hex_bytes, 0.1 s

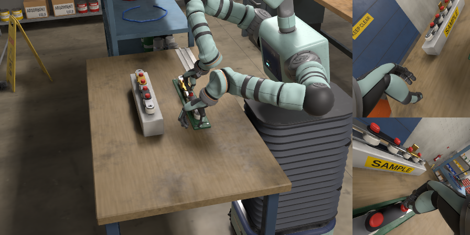R 22 861 1576, 0 100 0, -73 0 69, 0, tips 12 39 103, 19 37 103, 5 40 102. L 23 793 1216, -1 100 1, 99 1 -15, 30, tips 13 -18 104, 20 -60 106, 5 -61 105. Base. Camera 936, -2 53 85, 100 4 0

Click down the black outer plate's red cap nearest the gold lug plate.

7FE7FC823800800800FFF8008008008008008008008008007C281D828800800800A0D800800800800800800800800800800800800
